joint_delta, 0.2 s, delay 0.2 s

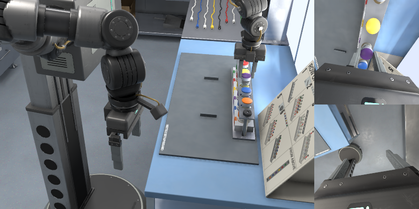R joints -18 124 19 117 -71 27 133, 394 -487 319, 0 0 -100, 0 -100 0, 110. L joints 101 18 -116 74 -71 16 64, 618 207 155, 0 0 -100, 99 14 0, 36. Torso joints 812. Base. Camera 651 -1112 915, -23 78 -58, 96 28 0

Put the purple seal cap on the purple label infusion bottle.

R499500500499500500500500 L494500499497504496498491 B500500500
